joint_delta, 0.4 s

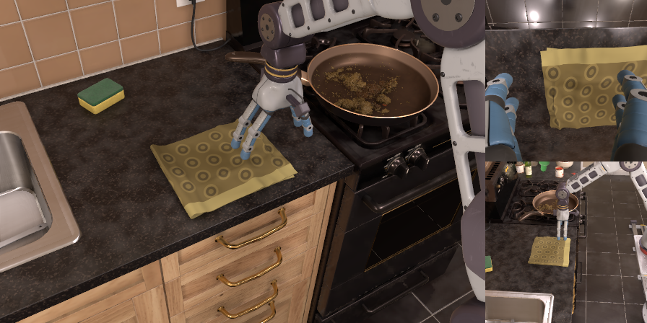R joints -1 26 102 3 53 -91, 827 22 100, 0 4 -100, -1 100 4, 126, tips 18 -76 146, 18 74 147, -18 74 147, -18 -77 146. Torso joints 403. Base. Camera 196 469 772, 62 -37 -69, -50 -87 2

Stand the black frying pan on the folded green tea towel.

R516499452465548509500t500500500i500500500m500500500r500500500 B500500500
